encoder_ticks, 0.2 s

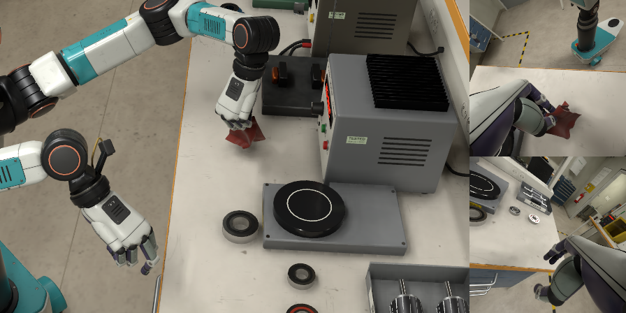R joints 139 15 -97 76 -88 72 -131, 670 49 122, 1 1 -100, 96 26 1, 50, tips 15 15 122, 24 80 123, 6 80 123, -9 31 78, -18 32 70. L joints -18 116 54 78 119 -106 -75, 507 464 98, -1 44 -90, -4 90 44, 0, tips 16 -39 122, 24 -51 120, 5 -49 123, -8 -29 64, -17 -31 57. Torso joints 135. Camera 1336 -419 1075, -51 54 -67, 69 72 5
3626,2221,945,2918,1047,2870,556,50,15,15,122,24,80,123,6,80,123,-9,31,78,-18,32,70,1841,3364,2664,2934,3404,844,1194,0,16,-39,122,24,-51,120,5,-49,123,-8,-29,64,-17,-31,57,135

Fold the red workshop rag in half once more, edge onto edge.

3626,2221,945,2918,1047,2870,555,50,15,16,122,24,79,123,6,80,123,-9,31,78,-18,32,71,1843,3368,2658,2886,3391,823,1150,0,18,-61,112,21,-40,115,5,-38,117,-8,-28,63,-16,-31,57,135
